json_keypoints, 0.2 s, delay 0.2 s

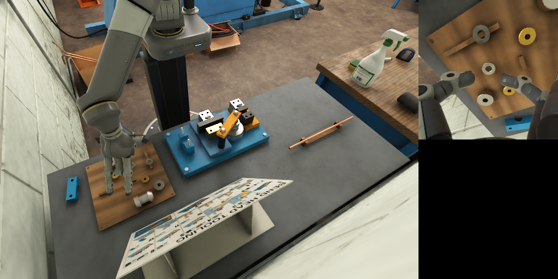R 484 -349 42, 0 1 -100, 87 -50 0, 41, tips 0 -34 159, 30 122 159, 0 30 160, -30 124 157. Base. Camera 967 -287 729, -51 29 -81, 47 88 2
{"arm": {"points": [483.9, -349.7, 161.8, 457.9, -333.9, 41.8, 510.4, -363.9, 41.7], "thumb": [0.0, -33.9, 159.4], "index": [30.3, 122.4, 159.1], "middle": [0.0, 29.9, 160.2], "ring": [-30.3, 124.4, 156.8]}, "base": [0.0, 0.0, 0.000]}

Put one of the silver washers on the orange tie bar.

{"arm": {"points": [484.1, -349.9, 158.9, 458.7, -334.6, 38.8, 510.9, -364.6, 39.0], "thumb": [0.0, -33.6, 157.9], "index": [30.3, 124.6, 157.0], "middle": [0.0, 29.0, 160.3], "ring": [-30.3, 125.4, 156.7]}}
